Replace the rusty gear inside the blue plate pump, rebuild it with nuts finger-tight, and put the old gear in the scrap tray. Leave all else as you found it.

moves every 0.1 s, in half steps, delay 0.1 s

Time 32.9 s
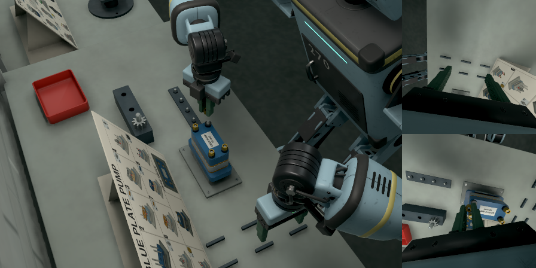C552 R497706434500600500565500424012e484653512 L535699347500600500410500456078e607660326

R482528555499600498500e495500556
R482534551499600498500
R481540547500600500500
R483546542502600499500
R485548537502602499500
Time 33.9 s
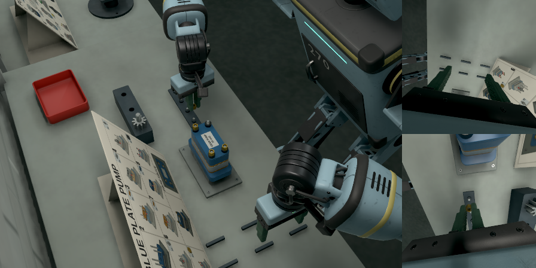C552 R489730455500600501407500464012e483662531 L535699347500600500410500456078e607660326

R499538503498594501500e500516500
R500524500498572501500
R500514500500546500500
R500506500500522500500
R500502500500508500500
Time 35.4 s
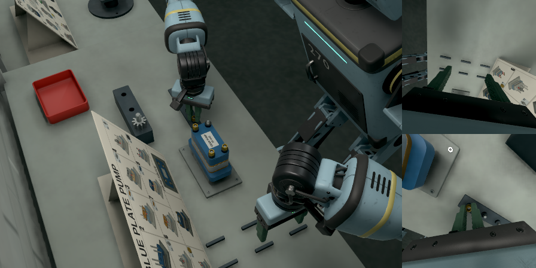C552 R489741456500600500405500530012e482668530 L535699347500600500410500456078e607660326

hold
R500502500500500500515
R500502500500500500510
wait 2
R500492500
R500476500
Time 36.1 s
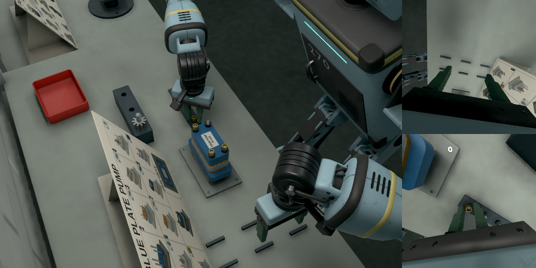C552 R489741456500600500405500530022e482667530 L534699347500600500410500456078e607660326

R500452500500508500500
R500428500500522500500
R502408490500540500500e502450495
R505398472500556500500e503442475
R512402447502566499500e502446449
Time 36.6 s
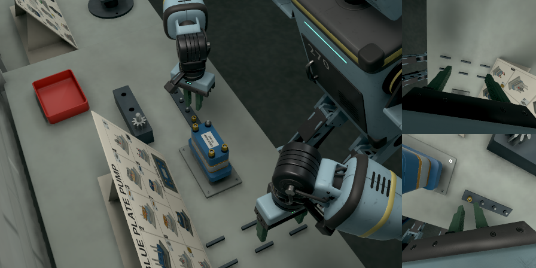C552 R489720453500600500417500556022e483657530 L534699347501600500410500456078e607660326

R521418420502570499500e505452420
R527438398500570500500
R529456388500570500500
R529470384500570500500
R525476383500570500500
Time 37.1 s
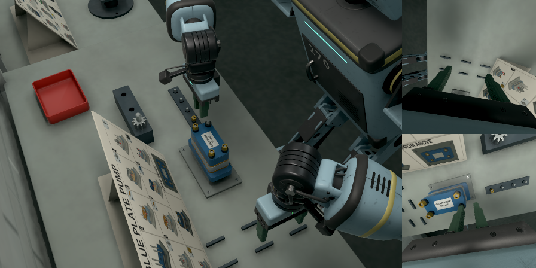C552 R496704426500600501470500595022e487647502 L534699347501600500410500456078e607660326

R523490390500572500500
R524504403498570501500
R518518429499570503500
R509526464499568503500
R501526487498558501500
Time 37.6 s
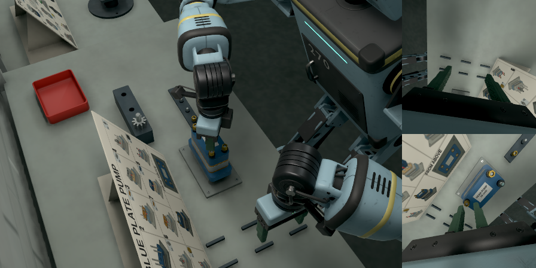C552 R501706404500600501535499594022e496647480 L535699347500600500410500456078e607660326

R499520498498540501500
R500512500500524500500e502496499
hold
hold
hold
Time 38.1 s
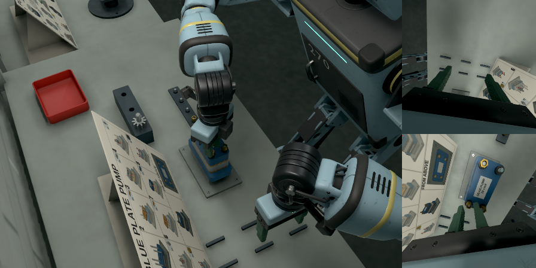C552 R501708403500600500554500584022e496647480 L535699347500600500410500456078e607660326

hold
R500504500500502500500
R498508501
R499512503
R499514503
R498512501
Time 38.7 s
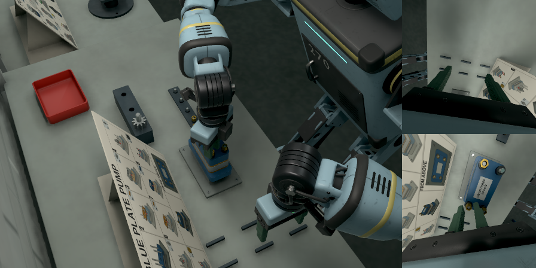C552 R501711404500600500555500584022e495648480 L534699347500600500410500456078e607660326

R500508500
hold
hold
R500500500500500500478
hold
hold
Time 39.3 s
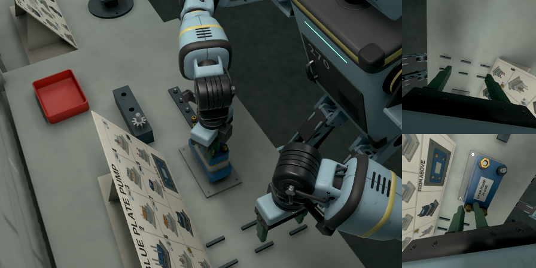C552 R501712404500600500555500584015e495649480 L534699347500600500410500456078e607660326

hold
hold
hold
R501500502500454500500
R501498502500406500500
R501498502500388500500
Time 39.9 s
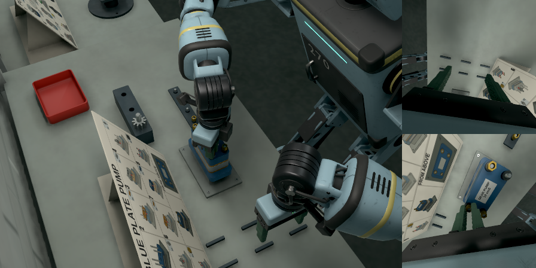C552 R501712404500600500524500597012e495650480 L534699347500600500410500456078e607660326

R501498502500388500500
R501498502500388500500
R501498502500388500500
R501498502500388500500
R501498502502388499500
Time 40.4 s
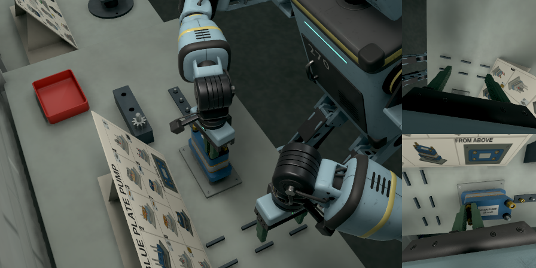C552 R501712404500600500427500568012e494653480 L534699347500600500410500456078e607660326

R501498502502388499500
R501498502500388500500
R501498502500390500500
R501498502500388500500
R501498502500390500500
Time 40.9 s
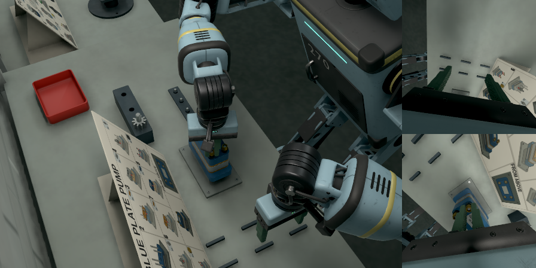C552 R501712403500600500405500470012e494656480 L534699347500600500410500456078e607660326

R501498502500390500500
R501498502500388500500e499502498
R501498502502388499500
R501498502502388499500
R501498502500390500500
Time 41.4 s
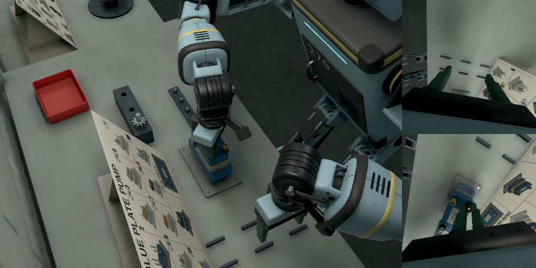C552 R501712403500600500479500402012e493658480 L534699347500600500410500456078e607660326

R501498502500390500500
R501498502500388500500
R501498502500390500500
R501498502500392500500
R501498502500404500500
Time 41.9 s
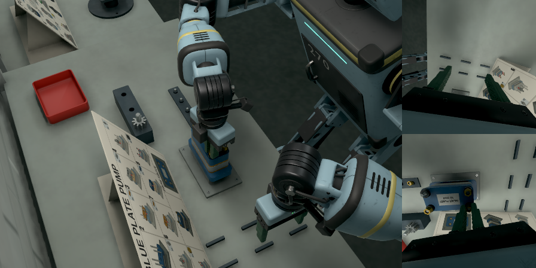C552 R501712403500600499574500433012e493660480 L534699347500600500410500456078e607660326

R501498502500420500514
R501500502500452500513
hold
R500500500
hold
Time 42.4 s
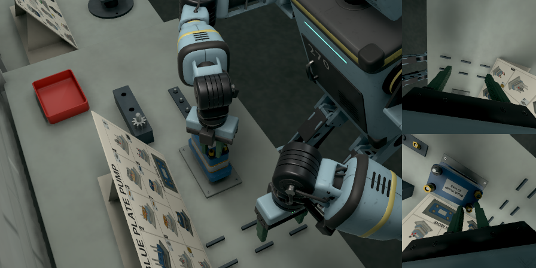C552 R501712403500600499594500465025e493660481 L534699347500600500410500456078e607660326

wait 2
R500500500500548500500e501492497
R498500501500594500500
R498498501500612500500
R500500500500614500500
R500500500500612500500
